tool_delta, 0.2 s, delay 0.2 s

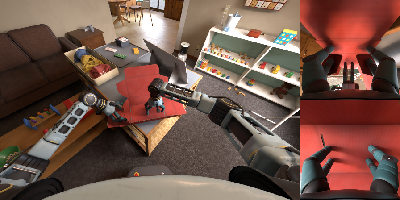R 31 579 358, 0 100 0, -98 0 -20, 84, tips 19 -50 131, 19 50 131, -19 50 131, -19 -51 131. L -176 564 322, 56 82 12, -19 -1 98, 75, tips 19 45 131, 19 -45 131, -19 -51 131, -19 51 131. Base. Head -3 53. Camera 1416, 0 80 61, 100 0 0

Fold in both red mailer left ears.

R501499505500500501496t500502500i500498501m500499500r500500500 L476500517500500500501t500500500i500499500m500502500r500499500 B500500500
